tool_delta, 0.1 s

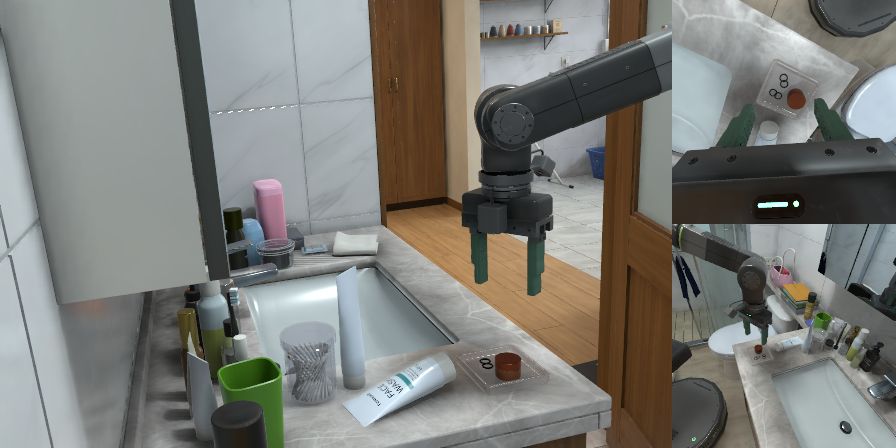R 211 310 808, 0 100 0, 70 0 -71, 70. Camera 440, -2 26 97, 100 8 0

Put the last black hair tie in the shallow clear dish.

done
